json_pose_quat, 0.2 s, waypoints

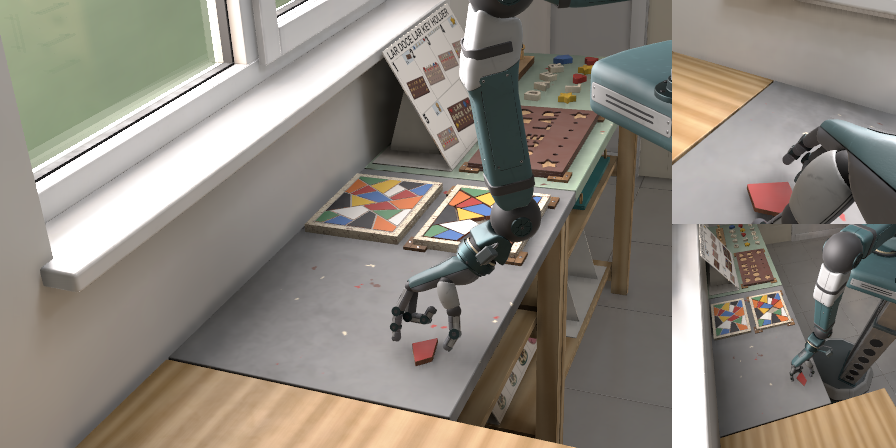R 151 469 28, -33 35 -87, 74 67 -1, 47, tips 16 5 122, 15 90 125, 7 43 75. Base. Camera -1030 974 866, 85 -28 -44, -34 -94 -8
{"arm": {"position": [0.151, 0.469, 0.028], "rotation": [0.230, -0.396, -0.884, -0.098], "gripper": 0.047, "thumb": [0.016, 0.005, 0.122], "index": [0.015, 0.090, 0.125], "middle": [0.007, 0.043, 0.075]}, "base": [0.000, 0.000, 0.000]}

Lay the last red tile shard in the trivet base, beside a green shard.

{"arm": {"position": [0.150, 0.469, 0.025], "rotation": [0.184, -0.351, -0.916, -0.067], "gripper": 0.034, "thumb": [0.016, 0.015, 0.109], "index": [0.015, 0.079, 0.110]}}
